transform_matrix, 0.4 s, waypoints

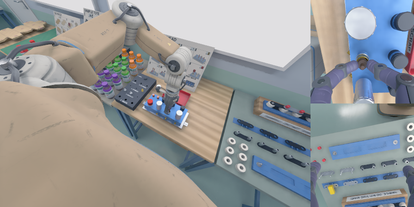R 452 -433 275, 0 0 -100, 0 100 0, 126, tips 0 -74 146, 0 74 147. L 356 222 51, 0 0 -100, 97 23 0, 11, tips 0 14 146, 0 -13 146. Base. Head 44 55. Camera 69 50 580, 41 40 -82, 70 -72 0
right matrix: -1.000 0.000 -0.003 0.452 0.000 1.000 0.001 -0.433 0.003 0.001 -1.000 0.275; gripper: 0.126; thumb: 0.000 -0.074 0.146; index: 0.000 0.074 0.147
left matrix: -0.227 0.974 -0.003 0.356 0.974 0.227 0.001 0.222 0.001 -0.003 -1.000 0.051; gripper: 0.011; thumb: 0.000 0.014 0.146; index: 0.000 -0.013 0.146
base: 0.000 0.000 0.000
head: 0.769 0.961

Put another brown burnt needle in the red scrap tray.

right matrix: -1.000 0.001 -0.001 0.452 0.001 1.000 0.000 -0.433 0.001 0.000 -1.000 0.275
left matrix: -0.212 0.977 -0.003 0.355 0.977 0.212 0.000 0.223 0.001 -0.002 -1.000 0.057; gripper: 0.000; thumb: 0.000 0.009 0.144; index: 0.000 -0.006 0.143
base: 0.001 0.000 0.000
